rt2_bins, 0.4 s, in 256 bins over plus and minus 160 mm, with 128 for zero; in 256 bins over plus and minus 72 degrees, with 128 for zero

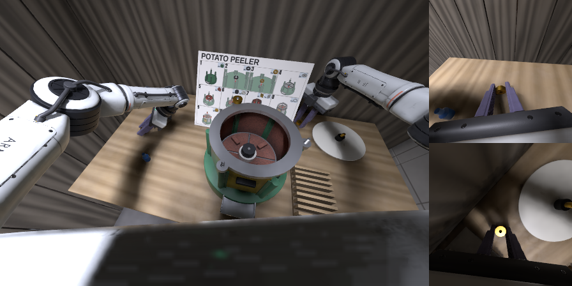R 577 -429 18, 0 0 -100, -94 -34 0, 29. L 565 300 25, -2 77 -64, 100 3 0, 28. Base. Head -3 56. Camera 141 -4 522, 56 -3 -83, -5 -100 0

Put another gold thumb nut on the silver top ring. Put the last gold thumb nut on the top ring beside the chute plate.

0 126 127 142 128 128 128 204 128 128 141 128 128 128 206 128 128 128 128 128
